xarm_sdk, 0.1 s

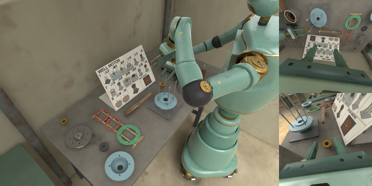R 485 -70 69, 21 87 -44, 97 -24 0, 53. L 407 239 433, 31 -15 -94, 42 91 0, 55. Base. Camera 182 960 952, 32 -63 -70, -90 -44 -1
right.set_servo_cartesian([484.6, -70.2, 69.3, 179.5, -63.9, 76.8])
right.set_gripper_position(407)
left.set_servo_cartesian([407.4, 239.2, 433.2, -179.7, 20.3, 155.0])
left.set_gripper_position(426)
base.move(0.0, 0.0, 0.0)

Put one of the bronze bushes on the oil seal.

right.set_servo_cartesian([486.8, -61.1, 57.5, 179.5, -63.8, 76.8])
right.set_gripper_position(372)
left.set_servo_cartesian([407.4, 239.2, 433.1, -179.7, 20.3, 155.0])
